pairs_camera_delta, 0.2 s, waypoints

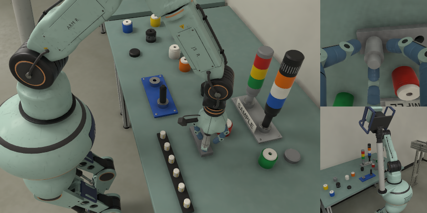R 150 112 937, -1 69 73, 34 -68 65, 39, tips 0 -27 146, 24 14 146, -24 14 146. Base. Camera 804, 1 -69 -73

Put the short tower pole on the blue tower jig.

position x=-1 y=+1 z=+2 rotation rx=+0.0 ry=+0.1 rz=-0.1 thumb thumb_x=+0 thumb_y=+1 thumb_z=-1 index index_x=+1 index_y=+0 index_z=+0 middle middle_x=+0 middle_y=+0 middle_z=+0 | base forward=+0 left=+0 turn_left=+0.0
